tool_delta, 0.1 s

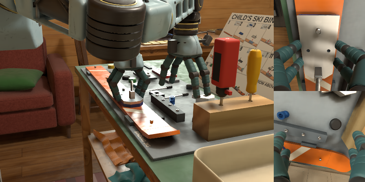R 122 221 745, 0 100 0, 57 0 -82, 112, tips 19 -66 131, 19 66 131, -19 66 131, -19 -66 131. L -26 280 856, -1 100 -1, 94 1 34, 53, tips 19 33 130, 19 -36 131, -19 -36 131, -19 33 131. Base. Camera 1140, 0 30 95, 100 0 0

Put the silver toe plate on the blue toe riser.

R501500503500500500481t500512500i500488500m500488500r500512500 L501500500500500500477t500501500i500501500m500501500r500501500 B500500500
